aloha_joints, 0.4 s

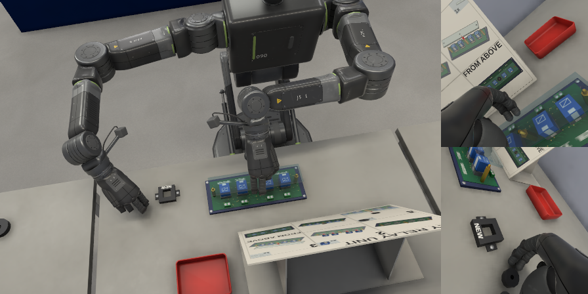R joints 109 82 -99 83 116 -64 -45, 493 -486 16, -1 0 -100, 76 64 -1, 39, tips 15 20 124, 24 74 125, 7 74 125, -10 40 66, -21 39 60. L joints 109 -5 -89 82 62 -90 87, 515 -146 70, 0 1 -100, -100 0 0, 49, tips 16 -14 124, 24 -78 125, 7 -78 126, -10 -43 56, -22 -41 51. Torso joints 188. Base. Camera 940 -234 923, -54 1 -84, 14 99 -8
[1.895, -0.093, -1.553, 1.428, 1.087, -1.564, 1.516, 0.51, 0.016, -0.014, 0.124, 0.024, -0.078, 0.125, 0.007, -0.078, 0.126, -0.010, -0.043, 0.056, -0.022, -0.041, 0.051, 1.897, 1.428, -1.724, 1.442, 2.026, -1.110, -0.787, 0.41, 0.015, 0.020, 0.124, 0.024, 0.074, 0.125, 0.007, 0.074, 0.125, -0.010, 0.040, 0.066, -0.021, 0.039, 0.060, 0.188, 0.000, 0.000, 0.000]

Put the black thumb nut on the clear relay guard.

[1.889, -0.094, -1.557, 1.427, 1.082, -1.561, 1.518, 0.35, 0.017, -0.037, 0.120, 0.022, -0.066, 0.123, 0.007, -0.067, 0.124, -0.010, -0.043, 0.056, -0.021, -0.041, 0.051, 1.897, 1.428, -1.724, 1.443, 2.026, -1.110, -0.787, 0.41, 0.015, 0.020, 0.124, 0.024, 0.074, 0.125, 0.007, 0.074, 0.125, -0.010, 0.040, 0.065, -0.021, 0.039, 0.060, 0.189, 0.000, 0.000, 0.000]
